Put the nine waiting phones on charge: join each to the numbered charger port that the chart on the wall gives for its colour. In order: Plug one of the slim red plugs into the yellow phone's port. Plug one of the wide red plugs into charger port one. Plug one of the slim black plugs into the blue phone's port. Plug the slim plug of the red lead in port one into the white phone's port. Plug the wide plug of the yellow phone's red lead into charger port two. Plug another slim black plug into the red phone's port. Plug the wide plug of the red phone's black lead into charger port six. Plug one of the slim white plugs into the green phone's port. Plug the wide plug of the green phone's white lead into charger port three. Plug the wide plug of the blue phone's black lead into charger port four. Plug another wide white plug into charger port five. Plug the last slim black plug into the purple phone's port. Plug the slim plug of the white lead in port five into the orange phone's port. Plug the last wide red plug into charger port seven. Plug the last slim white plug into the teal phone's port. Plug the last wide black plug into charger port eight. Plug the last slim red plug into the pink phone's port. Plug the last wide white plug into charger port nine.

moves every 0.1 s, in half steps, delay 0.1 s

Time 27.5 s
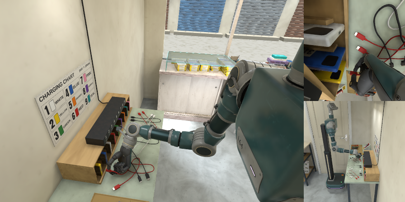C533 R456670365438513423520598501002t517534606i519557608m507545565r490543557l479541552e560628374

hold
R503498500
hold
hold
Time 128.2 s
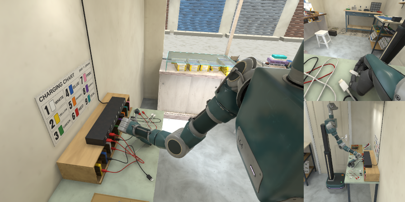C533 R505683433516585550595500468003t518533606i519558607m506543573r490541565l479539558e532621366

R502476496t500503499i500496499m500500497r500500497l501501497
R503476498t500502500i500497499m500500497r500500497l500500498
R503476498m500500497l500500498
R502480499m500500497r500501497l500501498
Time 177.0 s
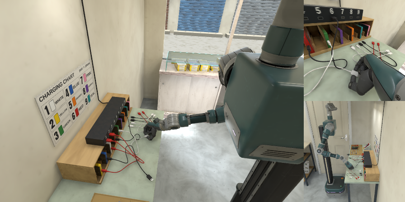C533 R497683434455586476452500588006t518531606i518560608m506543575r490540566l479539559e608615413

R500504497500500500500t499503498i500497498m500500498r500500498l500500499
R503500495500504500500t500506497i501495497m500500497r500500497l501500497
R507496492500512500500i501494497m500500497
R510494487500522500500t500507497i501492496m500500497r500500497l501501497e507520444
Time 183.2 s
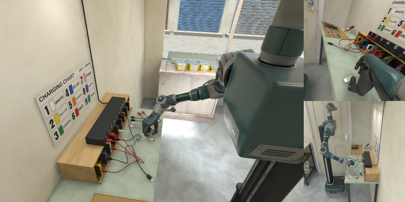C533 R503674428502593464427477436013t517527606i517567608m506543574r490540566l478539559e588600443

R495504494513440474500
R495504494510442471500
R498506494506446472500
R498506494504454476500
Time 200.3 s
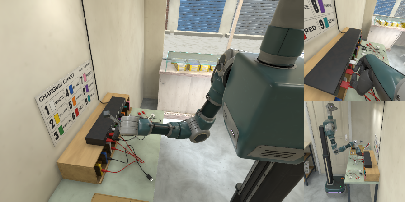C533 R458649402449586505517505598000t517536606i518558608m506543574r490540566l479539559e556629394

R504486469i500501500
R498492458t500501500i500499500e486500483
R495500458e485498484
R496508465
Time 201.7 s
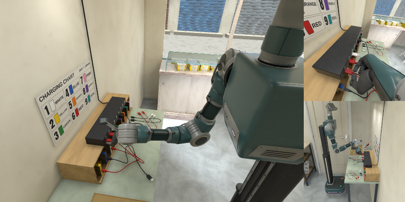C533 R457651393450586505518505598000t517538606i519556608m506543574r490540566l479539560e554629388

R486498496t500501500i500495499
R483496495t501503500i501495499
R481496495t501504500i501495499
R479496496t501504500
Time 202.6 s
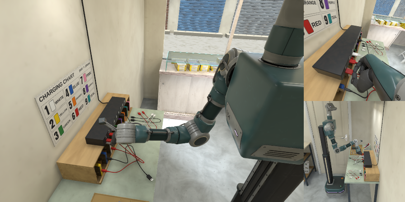C533 R457651393451587505518505598000t517542608i519554609m506543574r490540566l479539560e552628388

R489498496t501497499i500502499
R498496494t501491500i499508499
R505496496t500486500i498511500
R509492498t501487500i499511500
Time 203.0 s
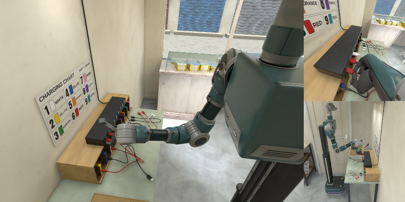C533 R456650392450586504518505598000t517537606i518559608m506543574r490540566l479539560e553629387

R514482499t500491501i499506500
R520470497503498500500t500497500
R525470493507488499500e515502522
R527478489512476499500e524500537
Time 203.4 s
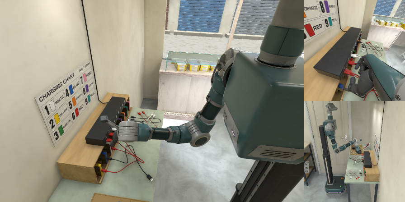C533 R459647392450586505516504599014t517526607i517568608m506543574r490540566l479539560e554629388

R527484489516460495500
R526486487518448494500
R526488487518440491500
R524488486518438488500e535480582
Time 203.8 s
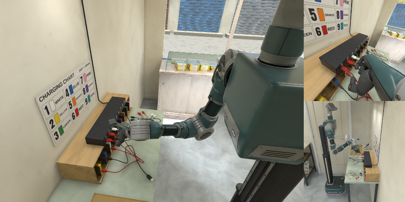C533 R464643390452588500487493599014t517527607i517568608m506543574r490540566l479539560e561629397

R524490486519438485500e526474584
R524492486516438485500e522470582
R523494484515438483500e516466579
R523494484514438482500e508460578
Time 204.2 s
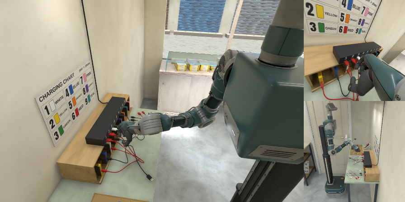C533 R469642387464593492445485582014t517527607i517568608m506543574r490540566l479539560e567624414

R522496485511440479500e500456574
R522500485510440477500e493454572
R520502484510440477500
R522504483509440475500
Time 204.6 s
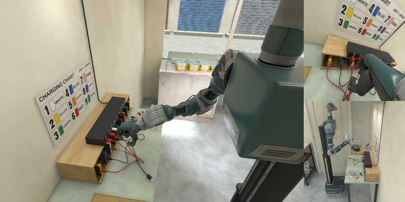C533 R474642384483598489414491550014t517527607i517568608m506543574r490540566l479539560e567616428

R522506483506440475500
R524510481505440473500
R524512481502440473500
R522514480499440473500
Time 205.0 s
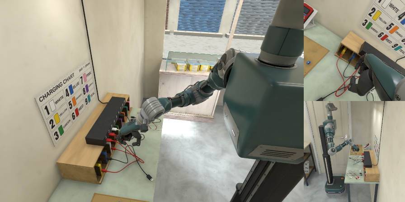C533 R479644381505599491401506510014t517527607i517568608m506543574r490540566l479539560e563607438

R524518479496440472500
R527524479493440472500
R530530476490440475500
R534538476484444477500
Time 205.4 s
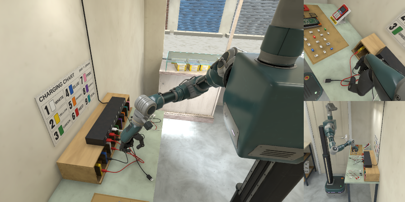C533 R485648377527596495408524468014t517527607i517568608m506543574r490540566l479539560e557601442

R543554474474454487500
R549568474465470495500
R552582479458484502500
R543584484455494505500
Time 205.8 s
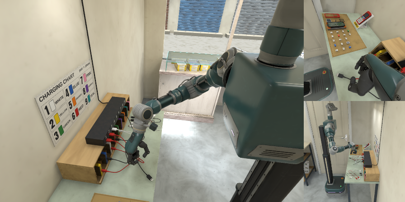C533 R494660372537592487424522439014t517527607i517568608m506543574r490540566l479539560e558601443

R531574488462500507500
R521558491471502505500
R514544492481502505500
R509536495487500503500
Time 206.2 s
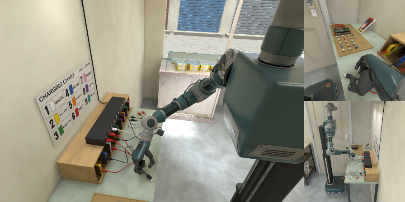C533 R500673369534587465424503435014t517526607i517568608m506543574r490540566l479539560e567605441

R506522498
hold
hold
hold
R507510489
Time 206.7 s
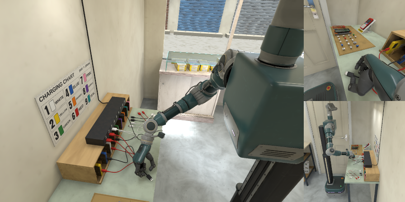C533 R500677369533586461424500435014t517527607i517568608m506543574r490540566l479539560e569607439

R510522484500502500500
R512526483
R511522489
R507518492
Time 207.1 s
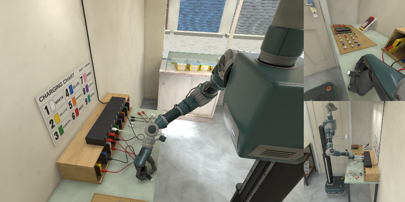C533 R502681367533586461424500436014t517527607i517568608m506543574r490540566l479539560e569609437

R505514496
R500508497
hold
Ri500500501
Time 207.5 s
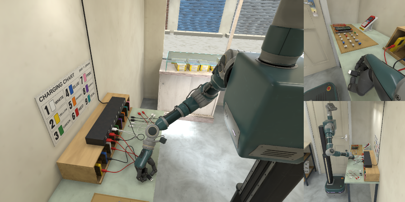C533 R502683366533586461424500436014t518527606i517567607m506543574r490540566l479539560e570610436

hold
Rt499503501i500498501
Rt499505501i500496501
Rt499505500
R504508499i500495500
Rt499502500i500495500
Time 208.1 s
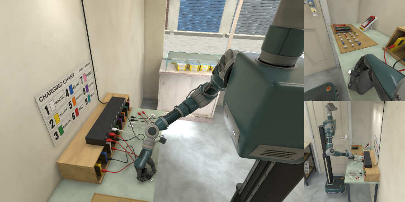C533 R502683366533586461423500436008t519531606i518563607m506543574r490540566l479539560e569610436

Rt499502500
Ri500496501
R504506499t499501499i500498499m500500499
R504498499t499504498i501495498m500500497r500500497l500500498
R504490499t500508497i502492497l501500497
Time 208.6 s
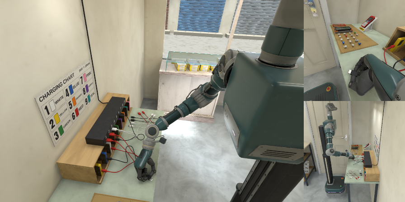C533 R502683366533586460423499436005t518532606i518560607m506543574r490540566l479539560e569610436

R502482496m500500497r500500497
R501476494t500505498i501494498m500500497r500500497l501501497
R502476496t500503499i500496498m500500497r500500497
R503476498m500500497r500500497l500500498
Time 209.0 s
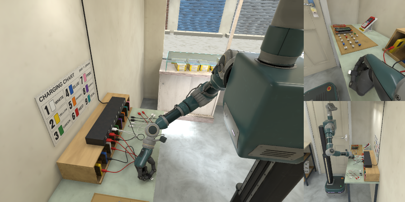C533 R502680366533586461424500436004t518533606i519559608m506544570r490540562l479540556e570609437

R503484498t500504499m500500497r500501498l500500498
Rm500500497r500501498
hold
hold
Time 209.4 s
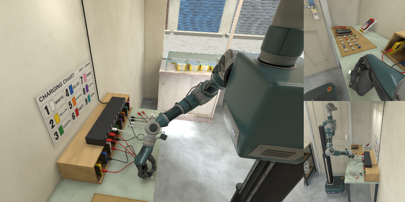C533 R502677366533586461424500436004t518533607i519559608m506544566r490541559l479540553e570607439

Rt500504498m500501500r499501499l500501499
hold
R501498502
R507494522505500503500
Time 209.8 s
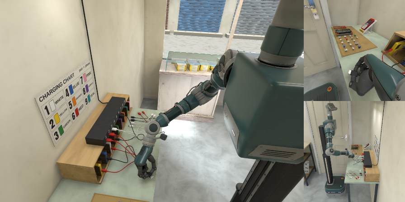C533 R502677366533586461424500436004t518533606i518560608m506544565r490541558l478541553e570607439

R517490548512500506500
R528480564523502507500
R535470570533504507500
R532458569534514504500i500494498m500500499r500501500
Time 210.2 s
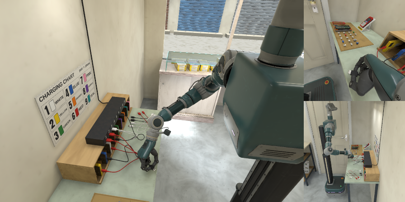C533 R506674377529591471423504436004t518533606i518560608m506544565r490542558l478541552e574601444

R525454567527526499500t500505498i501494497r500501499
R514456560515542493500t500506497i501493496m500500498l500501499
R505464552504554492500t501507497i502492496r500501498
R499468544497562492500t501506497
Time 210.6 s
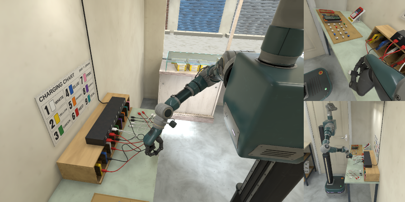C533 R510666390526594479411515456004t517533606i518559608m506545564r490542557l478542552e580587454

R494470541493564491500t500504499i501495498
R487472538490564490500r500500501
R483476536490564490500t500504498m500500501l501499501
R479480535491564489500
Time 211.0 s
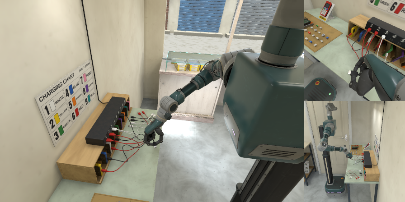C533 R507660399519591464402519498004t517533607i518559609m506544563r490543557l478542551e587579456

R478482533493564488500
R474484531496564488500m500500501
R472484530498564491500
R467484529501564492500t501505498i501494497
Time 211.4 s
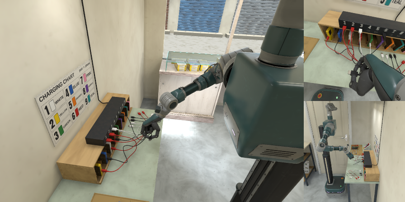C533 R502656406507588454412528539004t517533606i518559609m506544565r490543557l478541552e592583454

R463486527504564492500t501506497i501493496m500500499r500500499l500500499
R459486525506564495500t501507497i501492496
R456486522509564498500t501508496m500501498l500501499
R452486520512564503500t501509496i502491495
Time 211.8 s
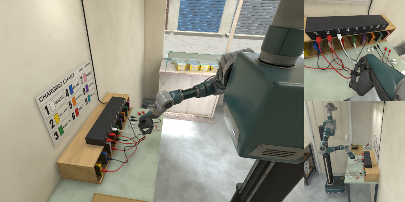C533 R494653412490589456440530574004t518533607i518559609m506545564r490543557l478541551e593596445

R446488519514562504500
R442490518515562509500
R441492516517560512500
R442492513518558516500e433552438
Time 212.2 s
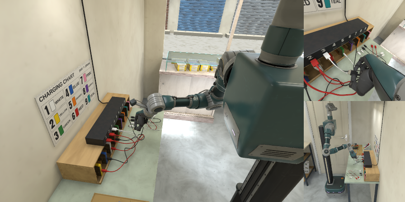C533 R482651417470591473477520595005t518533607i519559609m506545563r490543556l478542551e583612433

R440492512519554518500e431540442
R443494509518546519500t501507497i501492496r500501499
R447496504514536517500i501493496
R453498502510522513500t500506498i501494497
